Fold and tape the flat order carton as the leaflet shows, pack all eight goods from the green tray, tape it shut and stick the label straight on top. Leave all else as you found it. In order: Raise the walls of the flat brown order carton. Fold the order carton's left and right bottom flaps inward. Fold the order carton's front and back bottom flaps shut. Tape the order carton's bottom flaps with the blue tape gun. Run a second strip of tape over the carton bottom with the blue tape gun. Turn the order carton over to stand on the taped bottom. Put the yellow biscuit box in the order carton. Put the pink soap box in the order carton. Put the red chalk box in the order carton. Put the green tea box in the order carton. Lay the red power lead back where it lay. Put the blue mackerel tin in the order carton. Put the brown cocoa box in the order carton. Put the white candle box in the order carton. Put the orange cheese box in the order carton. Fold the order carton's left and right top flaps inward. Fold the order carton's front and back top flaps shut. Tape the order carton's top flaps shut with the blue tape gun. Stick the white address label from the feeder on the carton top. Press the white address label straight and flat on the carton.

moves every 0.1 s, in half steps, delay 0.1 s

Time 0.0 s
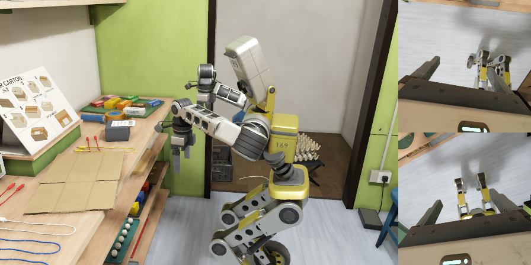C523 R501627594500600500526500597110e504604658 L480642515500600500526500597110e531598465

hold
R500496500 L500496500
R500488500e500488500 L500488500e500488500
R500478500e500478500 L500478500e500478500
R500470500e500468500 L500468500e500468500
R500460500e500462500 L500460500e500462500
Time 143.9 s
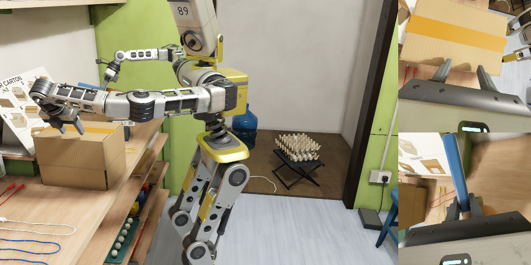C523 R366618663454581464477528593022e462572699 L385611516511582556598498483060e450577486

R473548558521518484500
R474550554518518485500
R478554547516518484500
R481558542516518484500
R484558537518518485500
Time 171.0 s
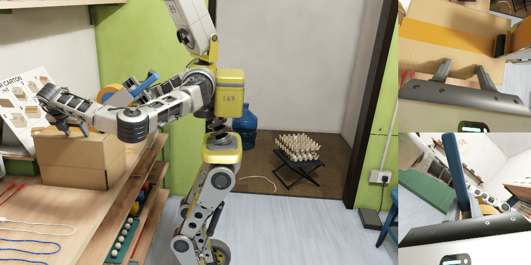C523 R438579525504484401438422510022e438616645 L387616522509582557599500483060e447584464

R525502493
R516502496
R514502496
R511504497
R508504498
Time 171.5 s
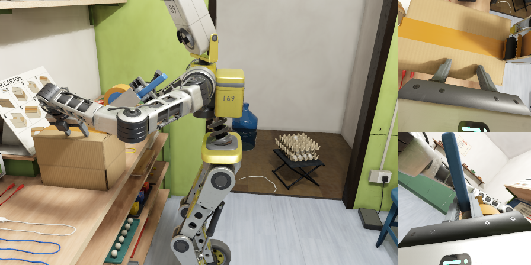C523 R445579524504484401438422510022e443624640 L387616522509582557599500483060e447584464

R504506498
R504510498
R503512499
R501514498
R497518498
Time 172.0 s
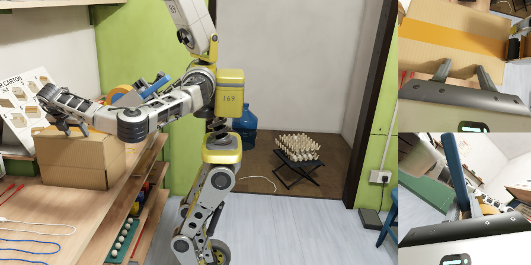C523 R447580523505483402439421511022e444625640 L387616522509582557599500483060e447584464

R494520499
R491524499
R489524498
R494516499
hold
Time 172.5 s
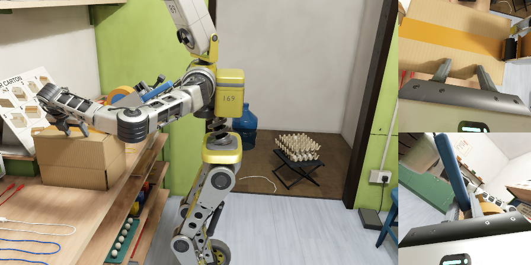C523 R447583523505483402440421511024e444626641 L387616522509582557599500484060e447584464

hold
hold
R493498500
R493490500
R494484499
R498482499
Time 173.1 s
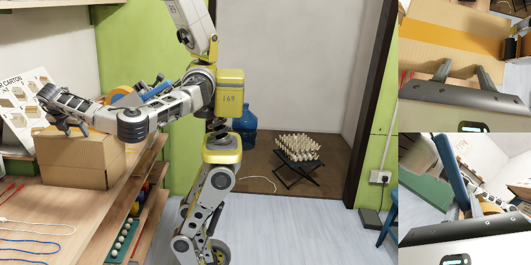C523 R446582523504484401437423510024e444626641 L387616522509582557599500484060e447584464

R501486498
R504494498
R504502498
R505502499
R507502500
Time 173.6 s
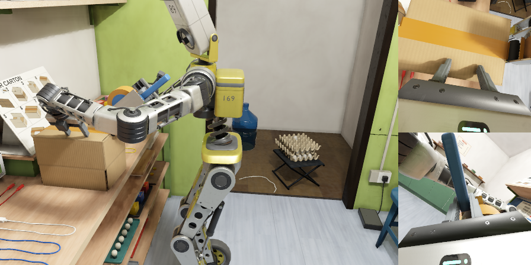C523 R447580523504484401436424510022e445627639 L387616522509582557599500484060e447584464

R504506500
R502506501
R497504501
R496502500
R491502499
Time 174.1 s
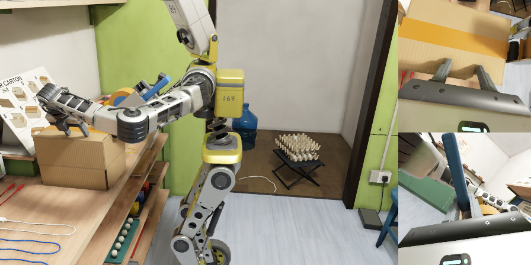C523 R448582523504483401436424510022e446628639 L387616522509582557599500484060e448584464

R490502501
R488504500
R490504501
R490506501
R493508500
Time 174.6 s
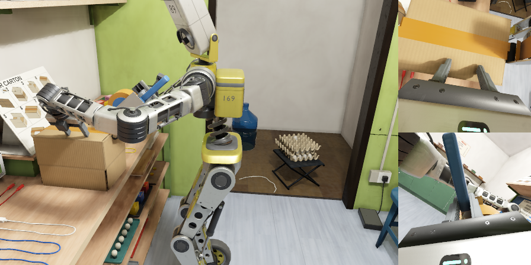C523 R447582523504483402434425510022e446627640 L387616522509582557599500484060e447584464

R493510500
hold
hold
hold
R493508500
R493514500
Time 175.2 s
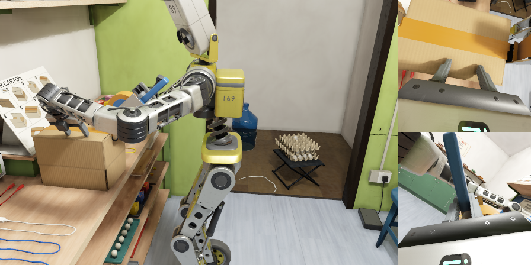C523 R446584523504483402434425510022e446627641 L387616522509582557599500484060e447584464

R493516500
R493516500
R493516500
R493516500
R495516501
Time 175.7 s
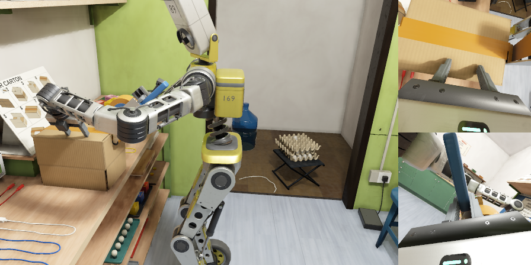C523 R446588523504483402434425510022e446627643 L387616522509582557599500484060e447584464

R493516500
R493516500
R493514500
hold
hold
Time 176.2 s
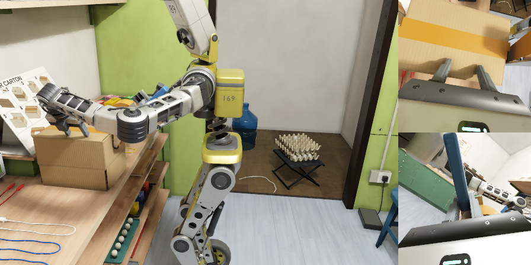C523 R446592523504483402434425510022e446627645 L387616522509582557599500484060e447584464

hold
R487494502500502500500
R477488503498502492500
R475484504498500487500
R475482504498500487500
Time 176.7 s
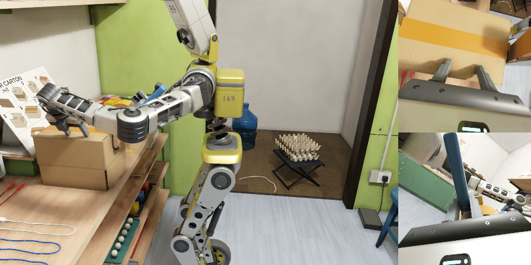C523 R444591524502481402430430511022e446627645 L387616522509582557599500484060e447584464

R478486501497500489500
R481490501499502490500
R483492502498502492500
R487494502499500495500
R487494502499500495500
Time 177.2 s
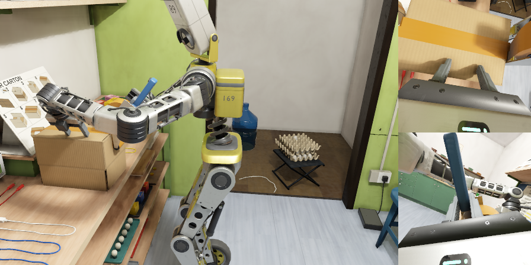C523 R439588525500479402421440513022e446627645 L387616522509582557599500484060e447584464

R487492502499500495500
hold
R496498500
hold
hold
R512496503
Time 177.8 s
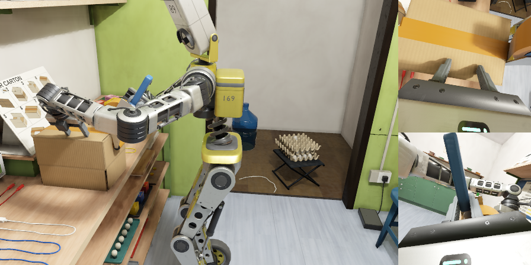C523 R437587525499478402418444514022e446627645 L387616522509582557599500484060e447584464

R526490510501500503500
R529482526500500500500e533530503
R523478541499500497500
R516476548498498496500
R512478551498498496500
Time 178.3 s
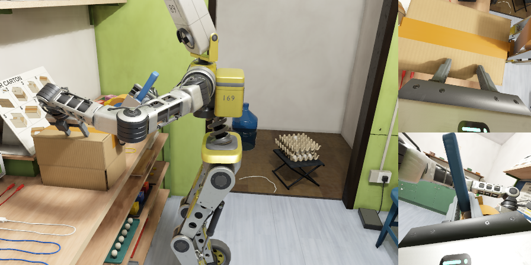C523 R443583532498479402418445514022e453633648 L387616522509582557599500484060e448584464

R508478551499500495500
R503480548499500495500
R497480545498500496500
R496482539499500497500e502488536
R497488521
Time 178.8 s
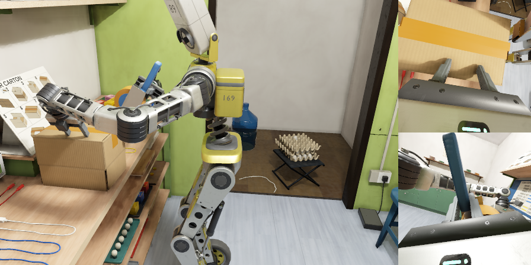C523 R444578544497478403415449514022e454631657 L387616522509582557599500484060e448584464

R499496506
hold
hold
R487506515505504496500 L500504500
R472512532512508491500 L500498500
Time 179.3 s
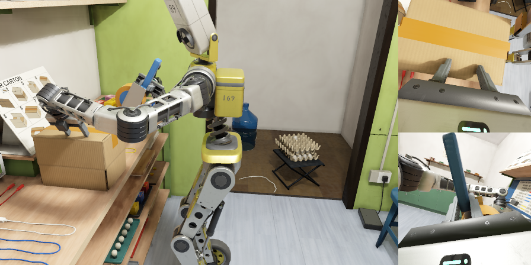C523 R444577548497478402414451514022e455630661 L387616522509582557599500484060e447584464

R464516542515510490500 L500490500
R463518541515512490500 L500486500
R453522538513512489500 L499488495
R445526535513512489500 L496492491503500499500
R440528537513514489500 L494494483504500500500
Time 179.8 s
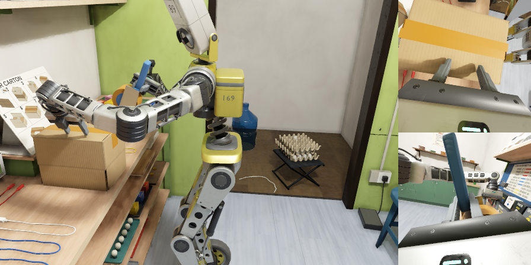C523 R434582558486491401411458517022e458627670 L386614521509582556599500484060e447583464

R438528543514514487500 L492494477505500499500
R440526553515516486500e512480535 L491494472505500499500
R442522561516520484500 L489494471507500500500
R442520568514522483500 L487494470510500499500
R442516573514522483500 L489498471510500499500
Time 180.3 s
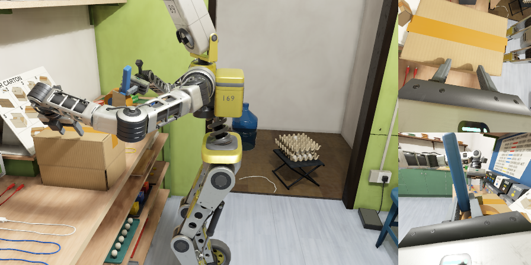C523 R416590573469510405409470527022e462619683 L384612514510578561599500484060e447583464

R443514576514522483500 L490504478508500498500
R444512581514524483500 L489508482508500498500
R445512584514524483500 L490516485510500499500
R444514585514526480500 L490524485513500498500
R444514585514528480500 L490528490513500498500
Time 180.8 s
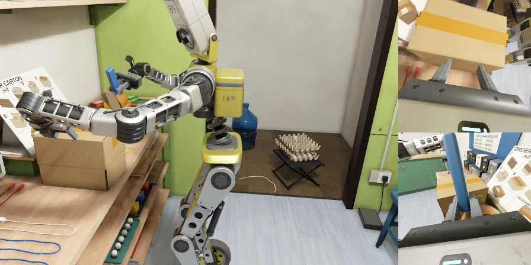C523 R401594595453529417412481544022e467610693 L381614508512572568599500484060e446586466

R445516588512528479500 L492530493513500498500
R447518592511528481500 L495528497513498498500
R450520591509528480500 L497526501512498500500
R450522591510528478500 L496524502510500499500
R452524592510528478500 L496524502510500499500e493506508
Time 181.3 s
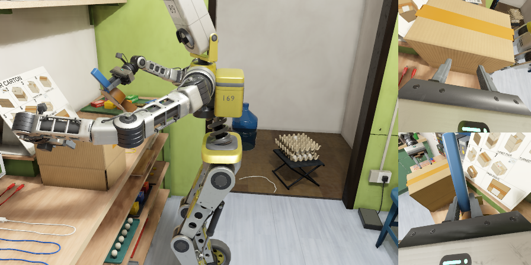C523 R387599617441545433422492562022e470604697 L379621507512564576599500484060e445590467

R454530591508528477500 L496522502510500499500
R457532591507528476500 L497522501508500498500
R459534592507528476500 L499520502508500498500
R462536591507528476500 L499518502507500500500
R464538587507528476500 L499516502507500500500
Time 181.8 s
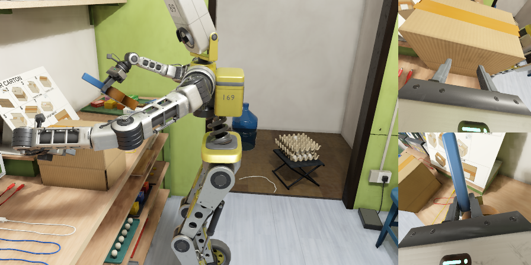C523 R375607643438562452441503580022e469600698 L378627508513557581599500484060e443592470

R466542584507528476500 L501514503505500499500
R466546580505528475500 L500508500
R469548574504528477500
R472552569506526478500
R474554561507526476500
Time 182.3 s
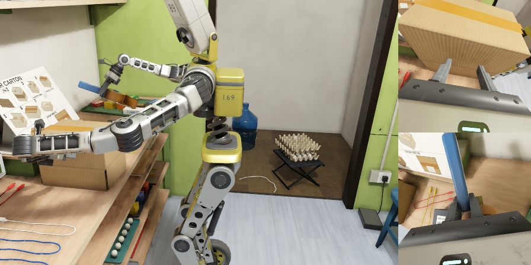C523 R364621667445579472468511594022e462599695 L378630508514553583599500484060e442594471

R475556552507526476500
R477554549507524476500
R481554542507524476500
R483552534507522479500
R487550527509522480500
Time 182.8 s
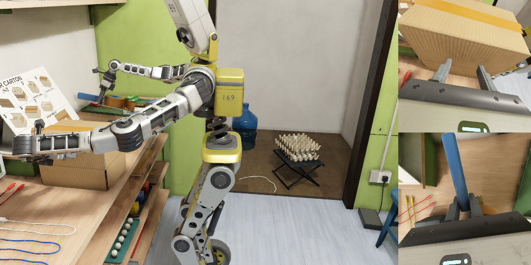C523 R358637681459590487493510599022e451598686 L378630508514554583599500484060e442594471

R491548525511522481500
R493544521513520482500
R495540520512518484500
R498544511507510488500
R501552503503504495500
